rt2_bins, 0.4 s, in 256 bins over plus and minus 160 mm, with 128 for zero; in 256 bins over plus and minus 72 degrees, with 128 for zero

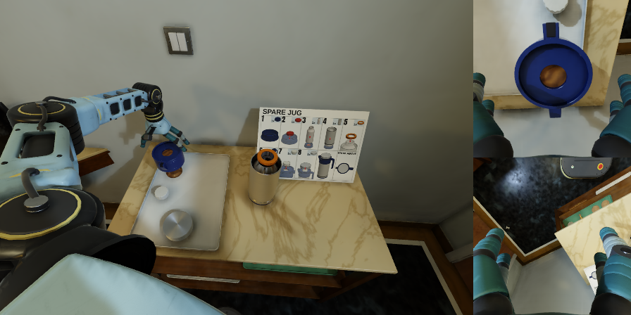R 365 -302 419, 0 0 -100, 0 100 0, 112, tips 19 -66 131, 19 66 131, -19 66 131, -19 -66 131. L 437 596 170, 0 0 -100, -45 89 0, 112, tips 18 82 121, 19 -83 121, -19 -82 121, -19 83 121. Base. Head 34 48. Camera 118 45 736, 55 37 -74, 56 -83 0

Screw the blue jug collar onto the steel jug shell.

0 128 128 128 128 128 128 0 128 128 128 128 128 128 128 128 128 128 128 128 127 128 115 128 128 128 0 128 122 132 128 136 133 128 134 132 128 120 133 128 128 128 128 128
